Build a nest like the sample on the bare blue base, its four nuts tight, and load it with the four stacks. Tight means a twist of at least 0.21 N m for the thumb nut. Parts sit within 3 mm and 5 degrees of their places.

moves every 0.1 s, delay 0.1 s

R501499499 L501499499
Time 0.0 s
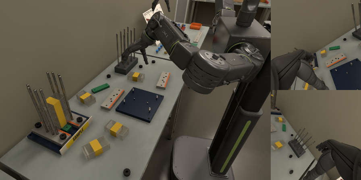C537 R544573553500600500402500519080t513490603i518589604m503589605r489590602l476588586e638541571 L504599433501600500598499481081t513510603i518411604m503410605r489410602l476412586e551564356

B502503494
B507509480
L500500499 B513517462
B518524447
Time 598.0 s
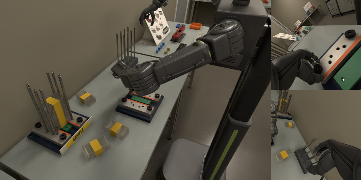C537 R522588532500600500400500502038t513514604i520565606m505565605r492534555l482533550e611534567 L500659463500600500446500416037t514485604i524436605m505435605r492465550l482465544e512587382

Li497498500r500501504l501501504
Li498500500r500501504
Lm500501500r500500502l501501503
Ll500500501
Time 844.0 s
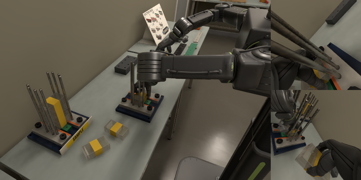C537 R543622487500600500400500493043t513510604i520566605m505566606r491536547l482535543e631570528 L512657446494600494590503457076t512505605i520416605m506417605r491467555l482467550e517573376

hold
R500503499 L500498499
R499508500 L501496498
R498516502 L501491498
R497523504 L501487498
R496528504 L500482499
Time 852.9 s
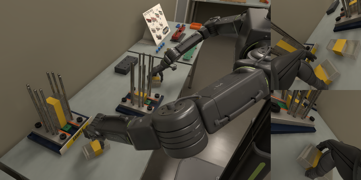C537 R536666493500600500400500494060t513503605i520576606m505576606r492534555l482533550e621589522 L465656370500600499557499418076t512505605i520416605m506416605r491467555l482467550e527571314

Rt500504500i500496500m500495500
Rt500504500i500496500m500498500
Rt500499500i500496500m500500499
Rt500503500i500499500m500498499
Rt500512500i499496500m500493499r500500499l500500499
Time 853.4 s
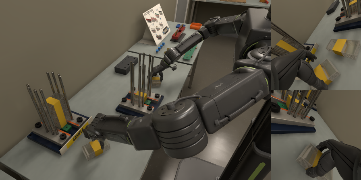C537 R536666493500600500400500494053t513506605i520572606m505572606r492534555l482533550e621589522 L465656370500600499557499418076t512505605i520416605m506416605r491467555l482467550e527571314

Rt501521498i499492500m500490499r500500497l500500498
Rt501523497i499490499m500489498
Rl501500498
Ri499489499m499488498r500500498l501500498
Rr500500498
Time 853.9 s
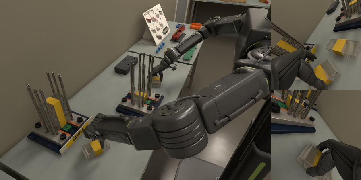C537 R536666493500600500400500494050t513508605i520571605m505571605r492534552l483533547e621589522 L465656370500600499557499418076t512505605i520416605m506416605r491467555l482467550e527571314

Rr500500498l500500498
R501498500
R501495501r500500498l500500498
R501491501
R502488500
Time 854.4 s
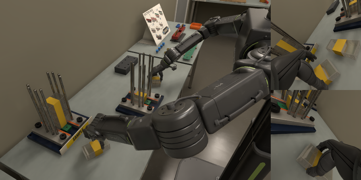C537 R536666493500600500400500494050t513508605i519571605m505570605r492534550l483533545e621588522 L465656370500600499557499418076t512505605i520416605m506416605r491467555l482467550e527571314

R502484499r500501498l500501499
R501481499500501500500
R501476499
R500471499500501500500
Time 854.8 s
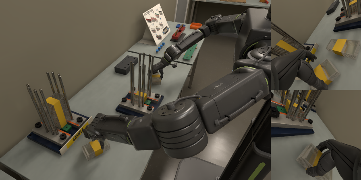C537 R536661493500600500400500494050t513508605i519571605m505570605r492534548l482534544e622586523 L465656370500600499557499418076t512505605i520416605m506416605r491467555l482467550e527571314

R500466498500502500500
R500461498500503500500
R500458497500503500500
R500456496500503500500e501482505
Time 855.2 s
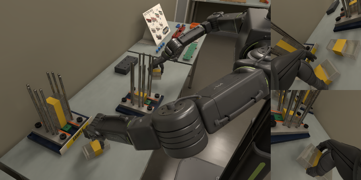C537 R536650493500600501400500496050t513508605i519571605m505570605r492535547l482534543e624582525 L465656370500600499557499418076t512505605i520416605m506416605r491467555l482467550e527571314

R500456496500503500500e500482504
R499457497e499482504
R499457498500503500500
R500458498 L501499500
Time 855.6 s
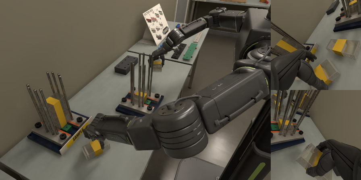C537 R536635492500600501400500500049t513508605i519571605m505570605r492535547l482534543e625576526 L465656370500600499557499418076t512505605i520416605m506416605r491467555l482467550e527571314

R500457497500503500500t500522496i500490499r500501499l500501499
R500457496500503500500
R500457497500503500500
R500457497500503500500
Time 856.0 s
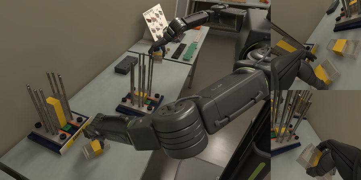C537 R535621491500600501400500503049t513508605i520571605m505570605r492535547l482535543e625571527 L465656370500600499557499418076t512505605i520416605m506416605r491467555l482467550e527571313

R500458498500503500500
R499457497500503500500
R500457497500503500500e493483500
R500457497500503500500e492482500
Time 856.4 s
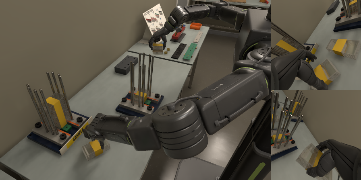C537 R535606490500600501400500507049t512508604i520571605m505570605r492535547l482535542e624566528 L465656370500600499557499418076t512505605i520416605m506416605r491467555l482467550e527571313

R500459496500503500500e491482499
R500462494500503500500e490481498
R496468489500504500500e484478496
R492475482500504500500e478477494
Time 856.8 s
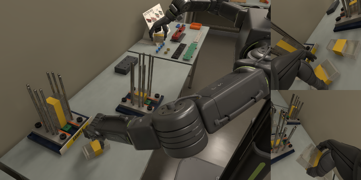C537 R534592489500600501401500511049t512508604i520571605m505571605r492535547l482535542e621560527 L465656371500600499557499418076t512505605i520416605m506416605r491467555l482467550e527571314

R488484475500505500500e472475491
R485491469500506500500e468472488
R484497466500507500500e466470485
R484499465500507500500e466469482
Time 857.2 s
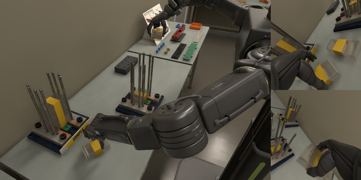C537 R531586481500600500401500517049t512508604i520570605m505570605r492535547l482535542e613551525 L465656371500600499557499418076t512505605i520416605m506416605r491467555l482467550e527571314

R484500465500506500500e466468478
R484500465500506500500e467467475
R484499465500506500500e468466471
R484499465500507501500e468465468
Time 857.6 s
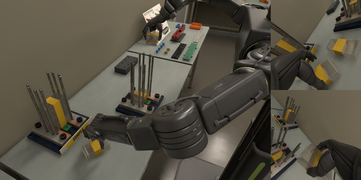C537 R524586469501600500403500524049t512508604i520570605m505570605r492535547l482535542e601540518 L465656370500600499557499418076t512505605i520416605m506416605r491467555l482467550e527571314

R483499465500507501500e470465464
R483500465500507501500e471467461
R483500465500507500500e471477461
R484499466500506500500e473481461
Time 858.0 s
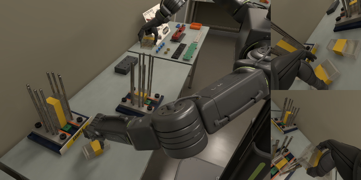C537 R518586457500600500405500532049t512508604i520570605m505571605r492535547l482535542e590528505 L465656370500600499557499418076t512505605i520416605m506416605r491467555l482467550e527571314

R485500468500506500500e476484461
R486500471500505501500e478489464
R489503477500505501500e482496473
R493506484
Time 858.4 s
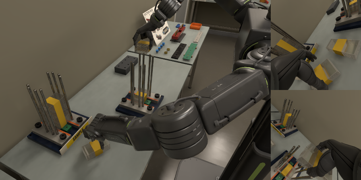C537 R512586445501600501408501539049t512508604i520570605m505571605r492535547l482535542e582522492 L465656370500600499557499418076t512505605i520416605m506416605r491467555l482467550e527571314

R497511492
R500512497
R502511500t502522497i499490499m501488497r499501500
R503508500
